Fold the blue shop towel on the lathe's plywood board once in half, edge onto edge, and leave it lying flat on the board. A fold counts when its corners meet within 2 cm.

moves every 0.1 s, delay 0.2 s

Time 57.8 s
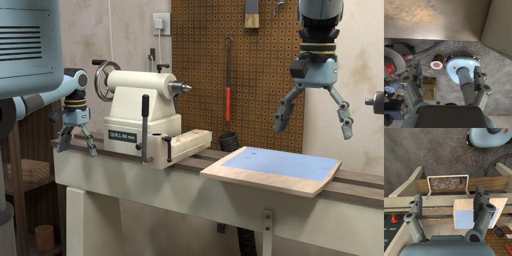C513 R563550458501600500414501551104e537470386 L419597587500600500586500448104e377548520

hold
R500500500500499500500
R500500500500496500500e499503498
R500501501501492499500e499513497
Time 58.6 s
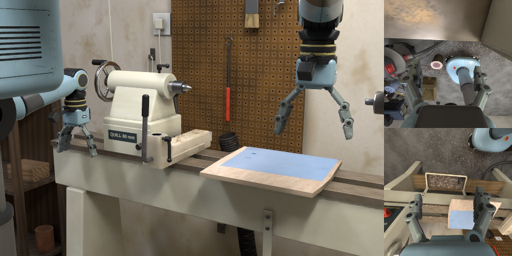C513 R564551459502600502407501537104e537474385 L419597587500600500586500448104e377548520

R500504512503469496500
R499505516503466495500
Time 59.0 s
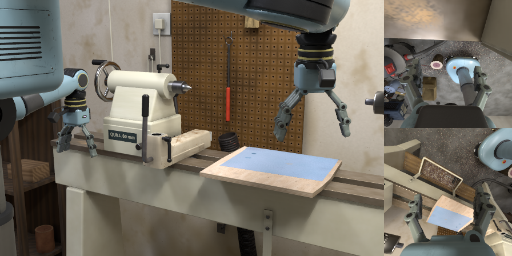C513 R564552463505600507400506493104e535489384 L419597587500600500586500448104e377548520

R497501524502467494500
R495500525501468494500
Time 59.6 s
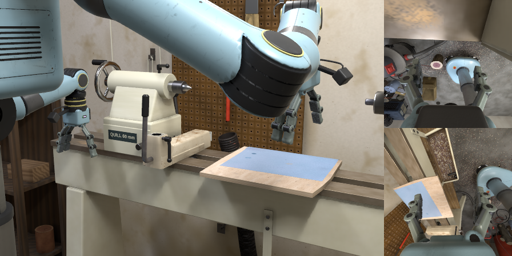C513 R562553478509598515432518429104e529515396 L419597587500600500586500448104e377548520

R497497510500490497500
hold
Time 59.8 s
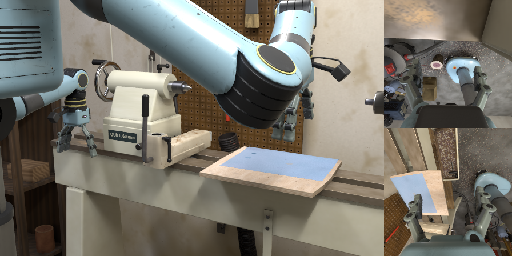C513 R561552482510598517444520420104e528520401 L419597587500600500586500448104e377548520

R499499501500499500500
hold
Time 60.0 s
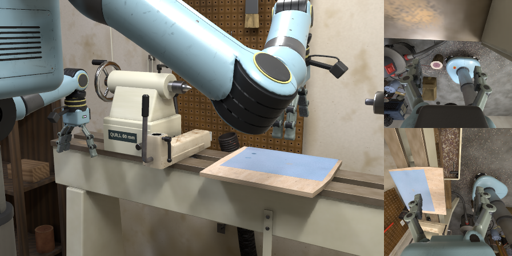C513 R560552484511598518450521416104e527522404 L419597587500600500586500448104e377548520

R500500500
hold
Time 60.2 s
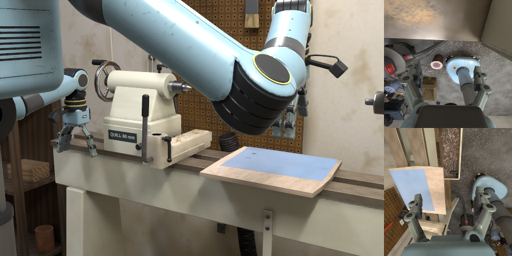C513 R560552484511598517450520416104e527523404 L419597587500600500586500448104e377548520

R499502504500500500491
R498505513
R497509524498500501474
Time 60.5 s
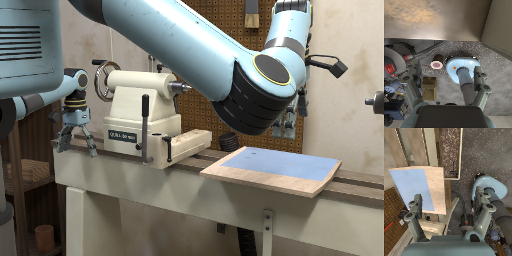C513 R560552484511598517450520416104e527523404 L419597587500600500586500448104e377548520

R496513535497499502500
R495518543496499502472
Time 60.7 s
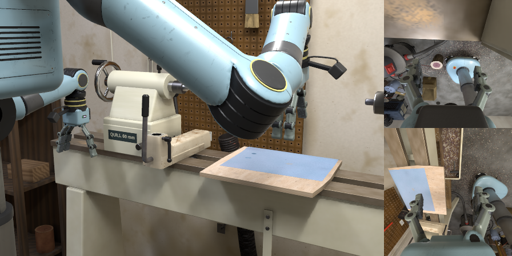C513 R560553487510598517450520416096e525526408 L419597587500600500586500448104e377548520

R496521547496499502500
R497522549496499502465
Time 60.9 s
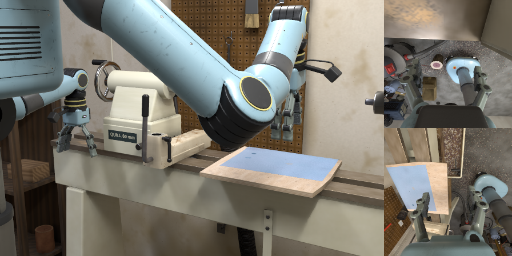C513 R559556494508598515450517415078e521532420 L419597587500600500586500448104e377548520

R498524549496500501500
R500527548496500501474
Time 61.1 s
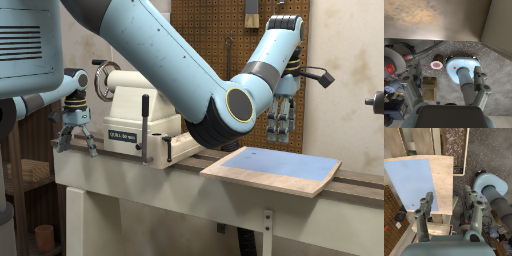C513 R559561504506599512450513414060e516536435 L419597587500600500586500448104e377548520

R501530546496499501500
R502530541496499501500
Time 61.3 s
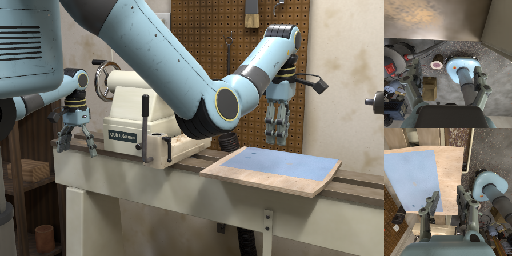C513 R558566515504600509450510414037e511536449 L419597587500600500586500448104e377548520

R503529533497499501500
R503525524498499500500
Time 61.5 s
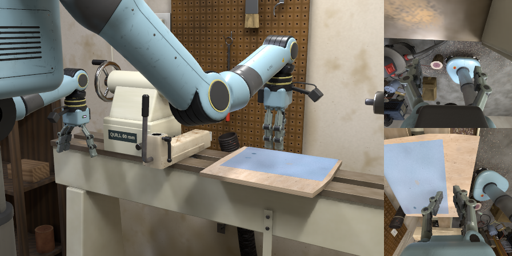C513 R559574527501600504451504413021e508529465 L419597587500600500586500448104e377548520

R503520516499500500500
R503513509
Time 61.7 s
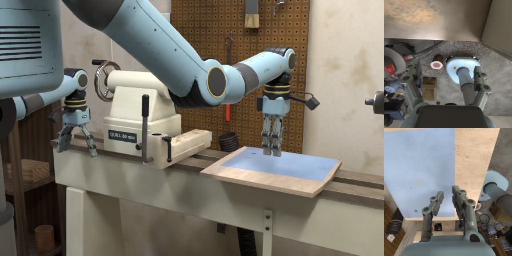C513 R559581533500600501452501412021e508523472 L419597587500600500586500448104e377548520

R502507504500500499500
hold
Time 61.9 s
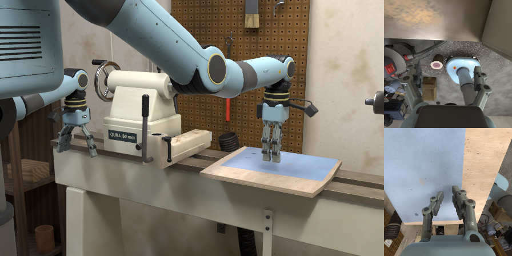C513 R560584536499600500452500412021e509520474 L419597587500600500586500448104e377548520

hold
hold
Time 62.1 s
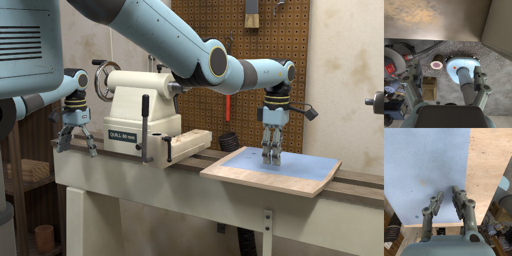C513 R560586537500600500452500412021e509518476 L419597587500600500586500448104e377548520

hold
R500500500
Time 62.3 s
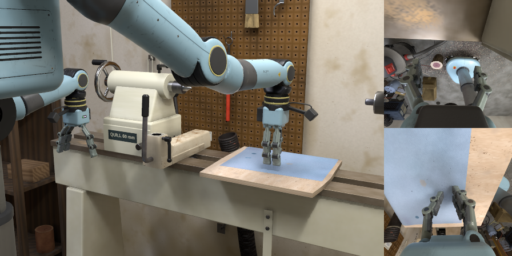C513 R560586537500600500452500412021e509518476 L419597587500600500586500448104e377548520

R500502500
R500504500
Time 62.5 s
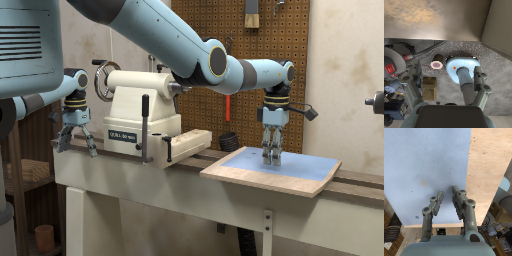C513 R560586537500600500452500412021e509518476 L419597587500600500586500448104e377548520

R500505500
R499505500
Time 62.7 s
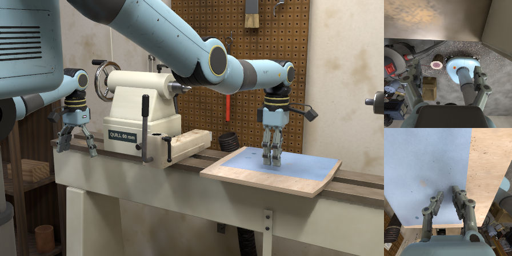C513 R560587537500600500452500412021e509518476 L419597587500600500586500448104e377548520

R499504500
R500504499
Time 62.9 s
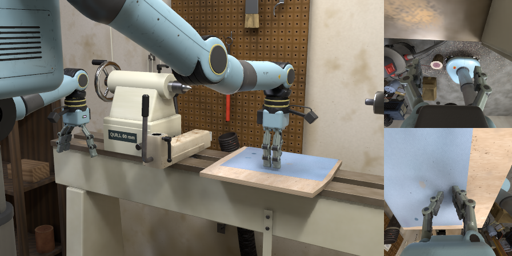C513 R560588537500600500452500412021e509517477 L419597587500600500586500448104e377548520

R501504500
R500500500
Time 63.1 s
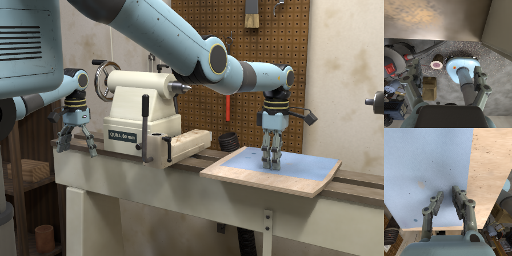C513 R560589537500600500452500412021e509517477 L419597587500600500586500448104e377548520

hold
hold
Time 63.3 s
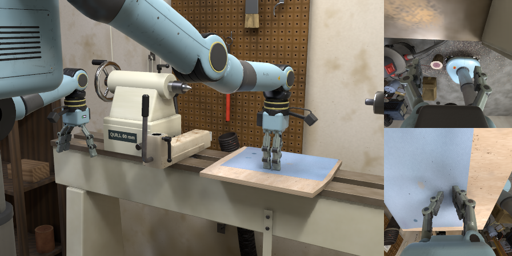C513 R560589537500600500452500412021e509516477 L418597587500600500586500448104e377548520

hold
hold
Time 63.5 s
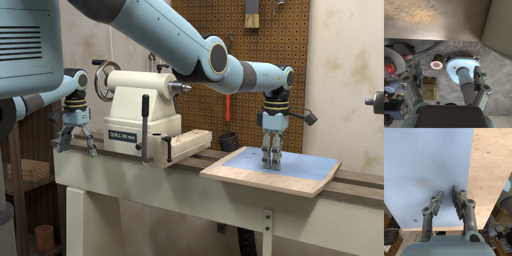C513 R560589537500600500452500412021e509517477 L419597587500600500586500448104e377548520

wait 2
R499500497
R497500495
R495501492
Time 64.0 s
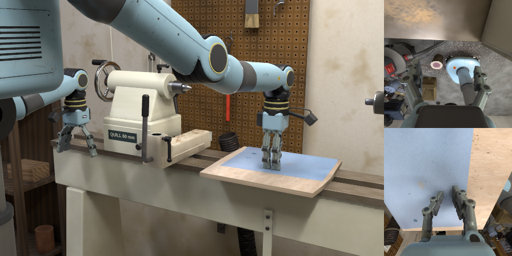C513 R560589537500600500452500412021e509517477 L419597587500600500586500448104e377548520

R492501487
R489501482500501501500
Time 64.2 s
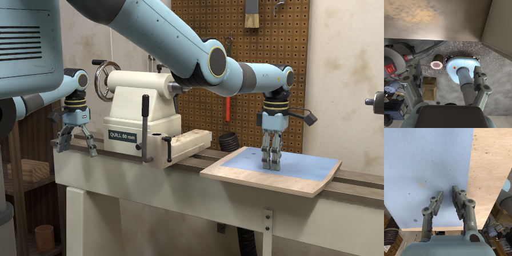C513 R560589536500600500452500412021e509519476 L419597587500600500586500448104e377548520

R487501480500502501500
R486502478
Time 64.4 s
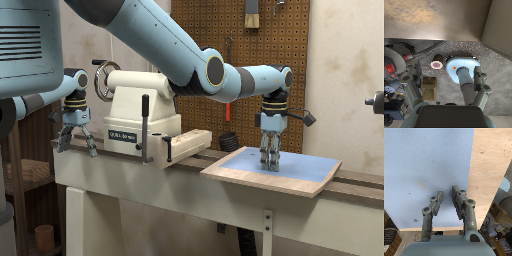C513 R558589534501600500452501412021e507524472 L419597587500600500586500448104e377548520

R485502478
R485502478500501501500
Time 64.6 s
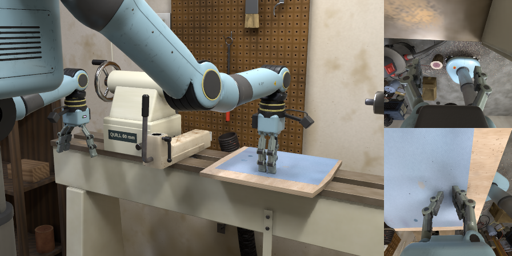C513 R556589530500600501451501413021e505530467 L419597587500600499586500448104e377548520

R487502480
R489502482499501501500
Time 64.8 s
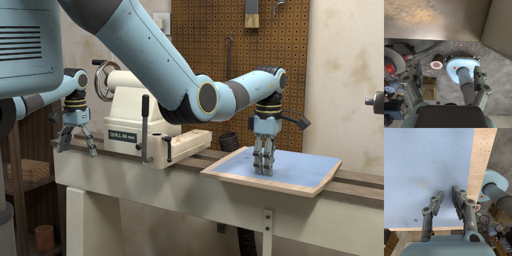C513 R552589525500600501450501413021e503535462 L419597587500600499586500448104e377548520

R490502485
R493502489
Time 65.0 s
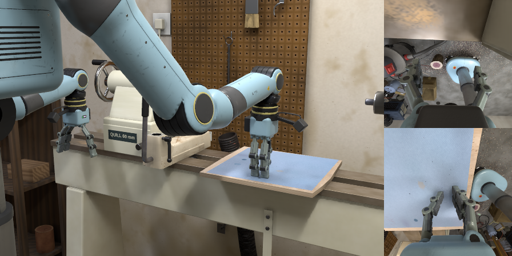C513 R549589520500600501450501414021e501540455 L419597587500600499586500448104e377548520

R496502493
R498502496
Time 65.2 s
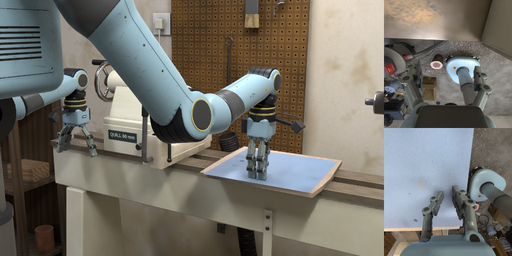C513 R548589518500600501449501414021e501541453 L419597587500600500586500448104e377548520

R499502499500501500500
R499502499
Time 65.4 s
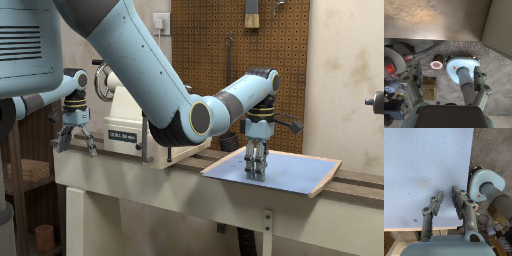C513 R547589516500600500449500414021e500542452 L418597587500600500586500448104e377548520

hold
hold
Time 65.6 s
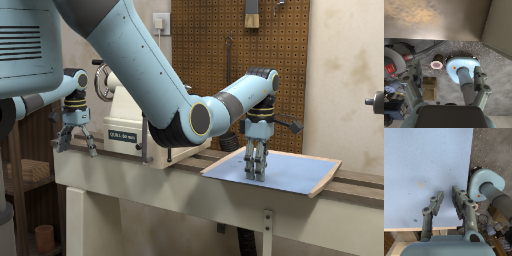C513 R547589516500600500449501414021e500543451 L419597587500600500586500448104e377548520

hold
hold
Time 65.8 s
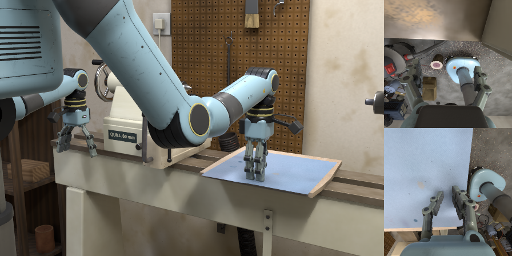C513 R547589516500600500449501414021e500543451 L419597587500600500586500448104e377548520

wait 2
R500498500
R500495501500500501504
R503491505
R506490510500500500516
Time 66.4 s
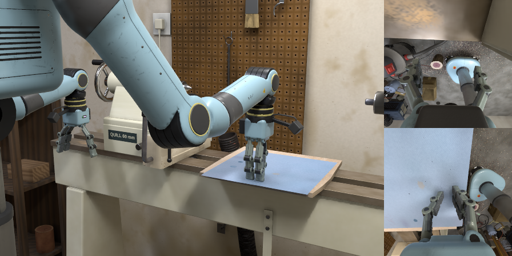C513 R547589516500600500449500414021e500543451 L419597587500600500586500448104e377548520

R511492518
R515495526499499500517
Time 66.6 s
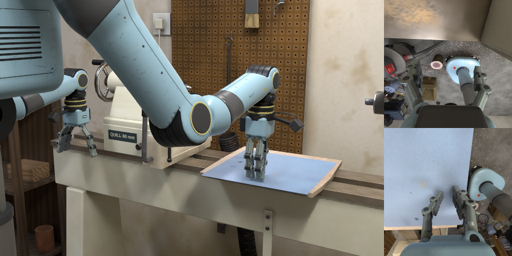C513 R547587517500600501449500414025e501542452 L419597587500600500586500448104e377548520

R518498530
R518500530500500500509
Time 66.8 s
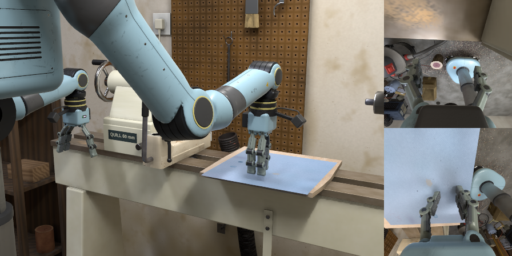C513 R549586520500600500449500414037e502539457 L419597587500600500586500448104e377548520

R516502526
R512504521
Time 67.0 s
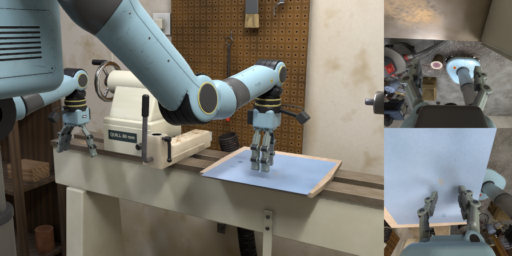C513 R553585527499600499449499414048e505533464 L419597587500600500586500448104e377548520

R507504514501499499500
R504502507
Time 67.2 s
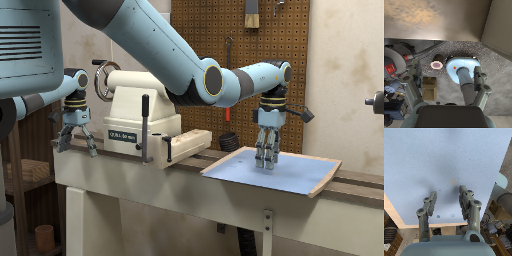C513 R557586534498600499449498414052e508522474 L419597587500600500586500448104e377548520

hold
hold
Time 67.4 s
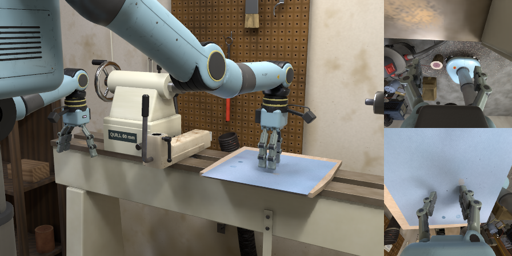C513 R558587536499600499450499414052e509519475 L419597587500600500586500448104e377548520

R500500500
hold
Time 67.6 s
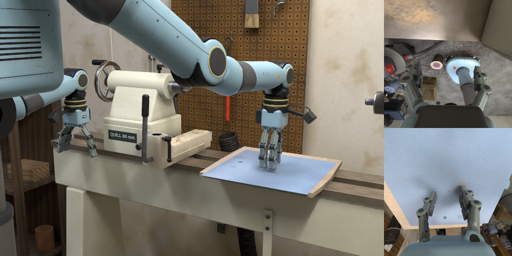C513 R559587537499600500450499413052e509518476 L419597587500600500586500448104e377548520

hold
hold
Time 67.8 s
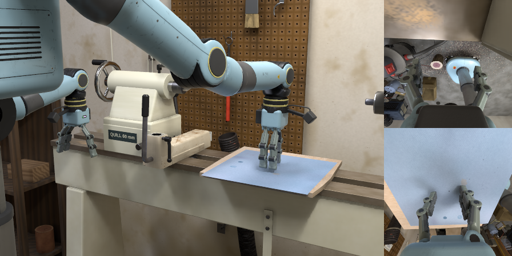C513 R559587537499600500450499413052e509518476 L419597587500600500586500448104e377548520

R500501500500501500500
R500503501500501499500
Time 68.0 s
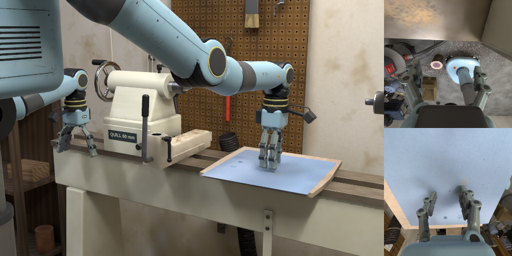C513 R559587537499600500450499413052e509518476 L419597587500600500586500448104e377548520

R500504501
R500504500
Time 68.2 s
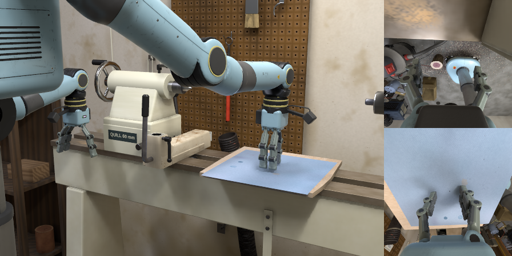C513 R559588537499600500449499414052e509518476 L419597587500600500586500448104e377548520

R500504499
R500504499
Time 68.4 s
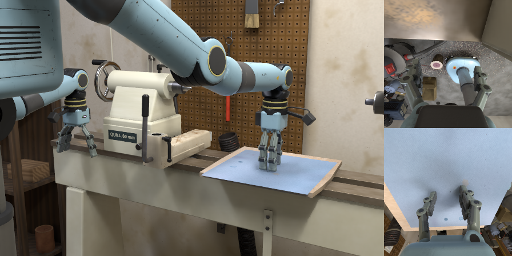C513 R559589537500600500449500414052e509518477 L419597587500600500586500448104e377548520

R500499500
hold
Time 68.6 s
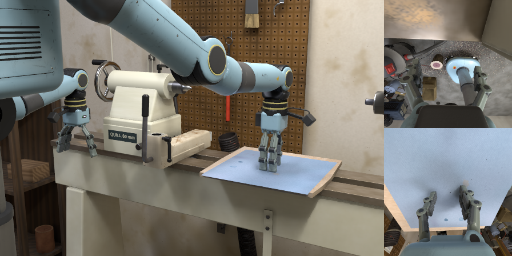C513 R559589537500600500449500414052e509517477 L418597587500600500586500448104e377548520

R500500500
hold
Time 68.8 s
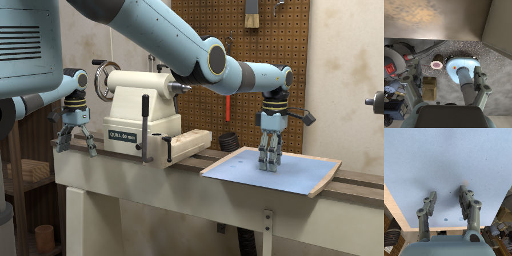C513 R559589537500600500449500414052e509517477 L418597587500600500586500448104e377548520

hold
hold
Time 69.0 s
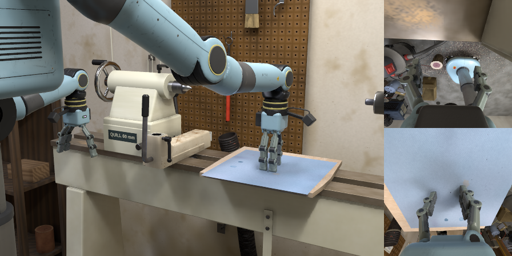C513 R559589537500600500449500414052e509517477 L419597587500600500586500448104e377548520

hold
R499501499500500500496
hold
R500501499500501500495
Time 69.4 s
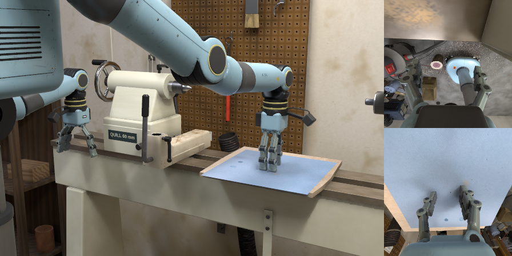C513 R559589537500600500449500414052e509517477 L419597587500600500586500448104e377548520

hold
R500501499500499500496
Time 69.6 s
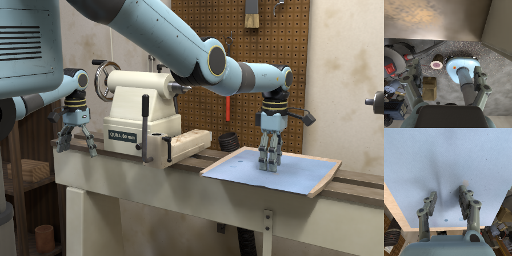C513 R559589537500600500449500414048e509518477 L419597587500600500586500448104e377548520

R500501499500500500500
hold
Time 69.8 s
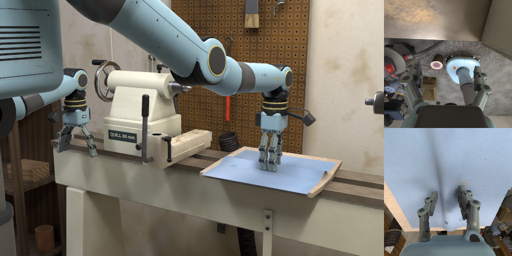C513 R559589537500600500448500414047e509518477 L419597587500600500586500448104e377548520

hold
R499501499500499500497
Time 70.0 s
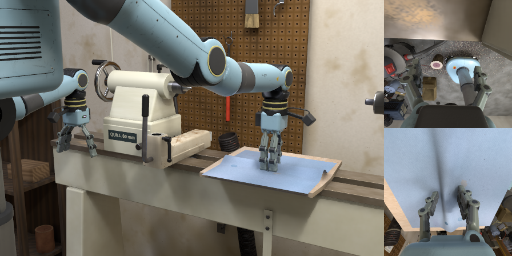C513 R559589537500600500449500414043e509518477 L419597587500600500586500448104e377548520

hold
R500501500500501500500
